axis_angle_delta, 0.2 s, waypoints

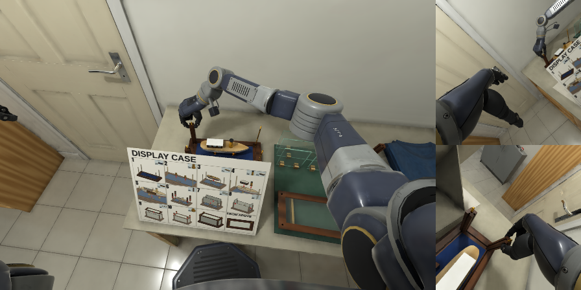R 596 23 949, 1 2 -100, 9 100 2, 6, tips 16 31 124, 16 60 126, 7 44 65, -10 42 58, -21 41 53. L 382 407 1231, 18 -11 -98, -85 49 -21, 96, tips 15 12 123, 21 -106 124, 4 -106 125, -13 -107 122, -28 -104 102. Base. Head -9 56. Camera 104 -9 1540, 54 -8 -84, -15 -99 0

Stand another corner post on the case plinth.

right rotation: -0.09 0.02 -1.00 6.5; gripper: 0.0; thumb: 0.1 0.6 -0.1; index: 0.1 -0.7 -0.2; middle: 0.0 0.0 0.0; ring: 0.0 0.0 0.0; little: 0.0 -0.1 -0.1
left position: 0.0 0.0 0.0; rotation: 0.90 0.29 0.34 0.4
base: 0.0 0.0 0.0
head: 0.1 -0.2
